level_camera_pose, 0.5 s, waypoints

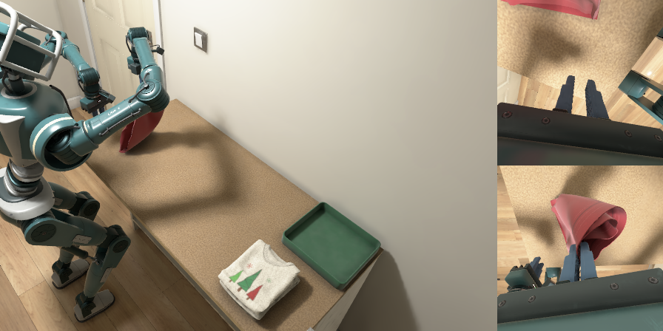R -340 798 1286, 3 100 -2, 84 -3 -55, 4. L -547 974 1290, 2 100 3, -56 4 -83, 19. Base. Camera 1097, 6 67 74, 100 -9 0
R415699572503600498584497445004 L363744572502600503444504417019 B500500500

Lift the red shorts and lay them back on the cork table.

R420685573501600500584499445000
